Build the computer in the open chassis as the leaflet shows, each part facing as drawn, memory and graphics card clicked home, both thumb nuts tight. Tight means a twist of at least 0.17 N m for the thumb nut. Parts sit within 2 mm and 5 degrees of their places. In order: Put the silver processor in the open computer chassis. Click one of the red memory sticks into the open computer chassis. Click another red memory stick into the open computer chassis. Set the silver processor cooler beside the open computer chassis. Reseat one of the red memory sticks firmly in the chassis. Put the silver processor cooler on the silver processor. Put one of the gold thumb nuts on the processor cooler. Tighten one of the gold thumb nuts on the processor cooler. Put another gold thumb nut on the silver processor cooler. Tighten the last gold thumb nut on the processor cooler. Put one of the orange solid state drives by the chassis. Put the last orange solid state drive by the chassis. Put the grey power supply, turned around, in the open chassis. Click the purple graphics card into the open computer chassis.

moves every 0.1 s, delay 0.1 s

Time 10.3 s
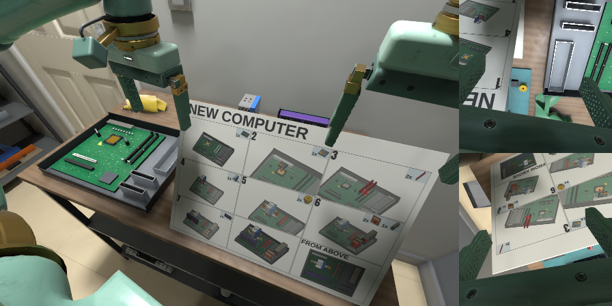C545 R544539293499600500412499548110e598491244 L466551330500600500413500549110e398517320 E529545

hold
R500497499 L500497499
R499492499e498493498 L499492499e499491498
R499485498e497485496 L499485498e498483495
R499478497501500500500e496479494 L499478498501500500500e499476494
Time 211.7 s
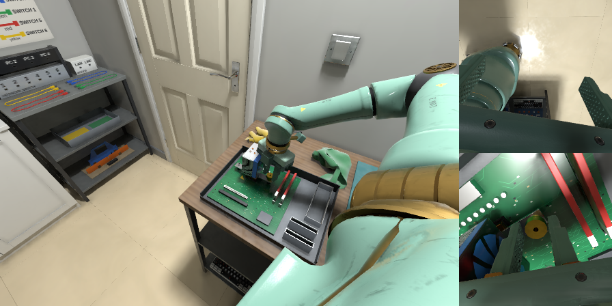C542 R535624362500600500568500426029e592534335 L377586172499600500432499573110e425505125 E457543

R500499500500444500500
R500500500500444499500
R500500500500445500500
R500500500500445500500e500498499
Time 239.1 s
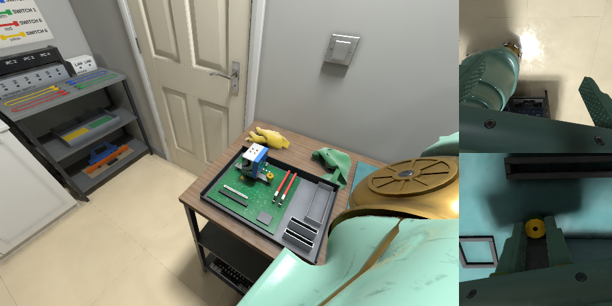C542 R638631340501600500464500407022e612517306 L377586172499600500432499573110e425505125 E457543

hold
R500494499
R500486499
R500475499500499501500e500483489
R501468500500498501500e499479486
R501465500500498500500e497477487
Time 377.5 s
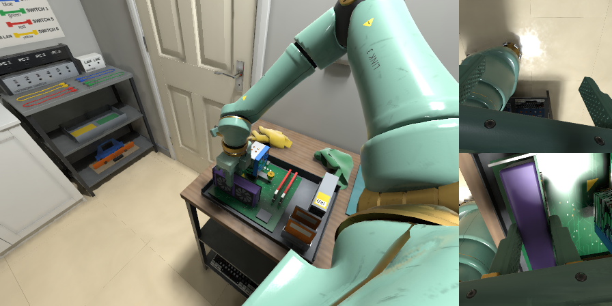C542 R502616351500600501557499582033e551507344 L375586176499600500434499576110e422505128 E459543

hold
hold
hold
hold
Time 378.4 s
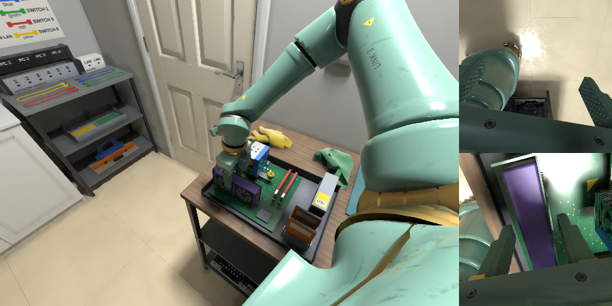C542 R502615351500600501557499582055e551506344 L375586176499600500434499576110e422505128 E459543

R501490500500500500505
R500485500
R500480499
R500472499
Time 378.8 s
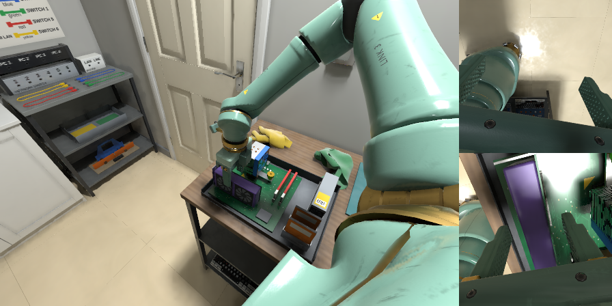C542 R502611351500600501557500582060e553504343 L375586176499600500434499576110e422505128 E459543

R501466499
R500462500
R499460500
R499460499
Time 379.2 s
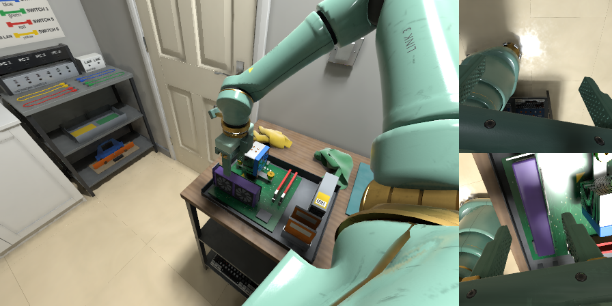C542 R502598351499600501557499582060e558497339 L375586176499600500434499576110e422505128 E459543

R501464499
R501469500
R500476500
R499485500
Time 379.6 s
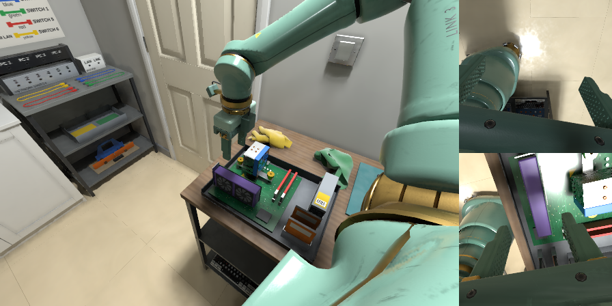C542 R502583351499600501557499582060e563491334 L375586176499600500434499576110e422505128 E459543

hold
hold
hold
hold
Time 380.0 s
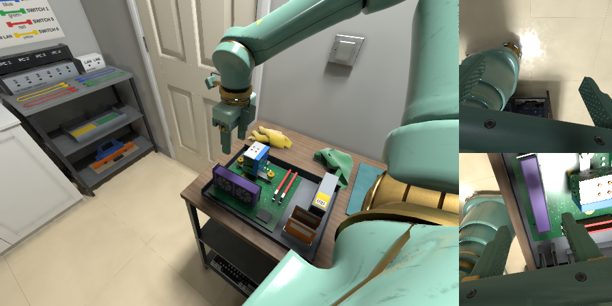C542 R501579351500600501557499582060e564489332 L375586176499600500434499576110e422505128 E459543

hold
hold
hold
hold
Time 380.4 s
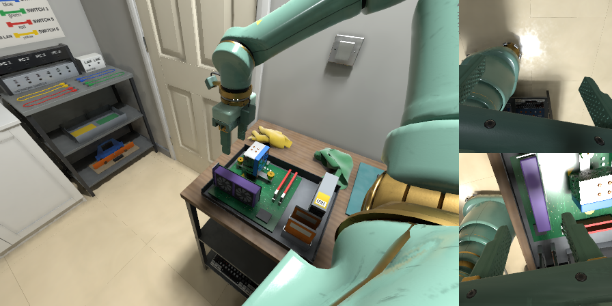C542 R501579351500600501557499582060e563489332 L375586176499600500434499576110e422505128 E459543

hold
hold
hold
hold
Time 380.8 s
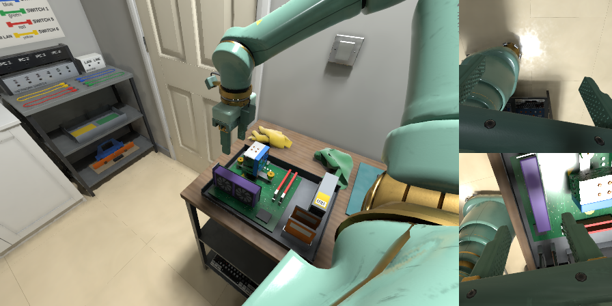C542 R501579351500600501557499582060e563489332 L375586176499600500434499576110e422505128 E459543

done
